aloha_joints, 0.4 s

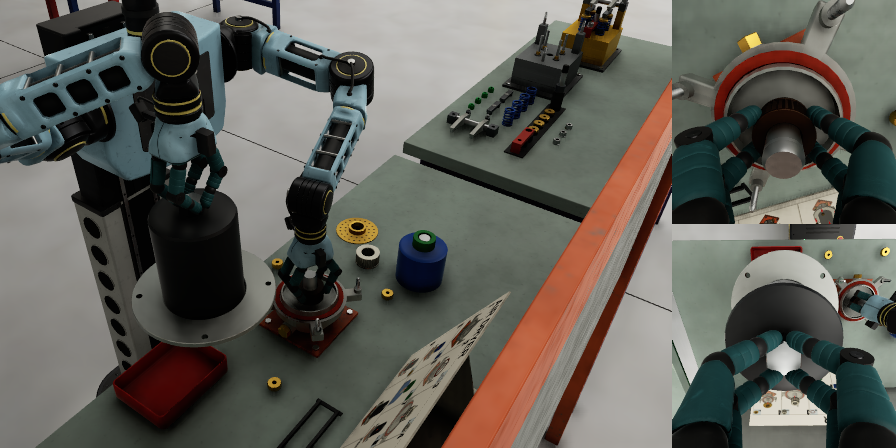R joints 133 56 -101 101 -62 110 137, 419 -262 448, 0 0 -100, 1 100 0, 3, tips 19 -9 130, 19 10 128, -19 9 127, -19 -9 127. L joints 87 13 -108 89 -93 71 142, 440 -3 95, 0 1 -100, 43 90 0, 38, tips 19 27 130, 19 -27 131, -19 -27 131, -19 28 131. Torso joints 732. Base. Camera 971 -743 953, -43 67 -61, 83 56 3
[1.520, 0.224, -1.891, 1.547, -1.618, 1.241, 2.470, 0.34, 0.019, 0.027, 0.130, 0.019, -0.027, 0.131, -0.019, -0.027, 0.131, -0.019, 0.028, 0.131, 2.321, 0.980, -1.766, 1.755, -1.078, 1.912, 2.396, 0.02, 0.019, -0.009, 0.130, 0.019, 0.010, 0.128, -0.019, 0.009, 0.127, -0.019, -0.009, 0.127, 0.732, 0.000, 0.000, 0.000]

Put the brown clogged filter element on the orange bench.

[1.556, 0.245, -1.868, 1.583, -1.594, 1.272, 2.476, 0.20, 0.019, 0.017, 0.128, 0.019, -0.010, 0.126, -0.019, -0.009, 0.126, -0.019, 0.010, 0.126, 2.327, 0.975, -1.761, 1.748, -1.073, 1.920, 2.399, 0.00, 0.014, 0.007, 0.121, 0.019, -0.007, 0.118, -0.019, -0.012, 0.115, -0.019, 0.013, 0.114, 0.733, 0.000, 0.000, 0.000]
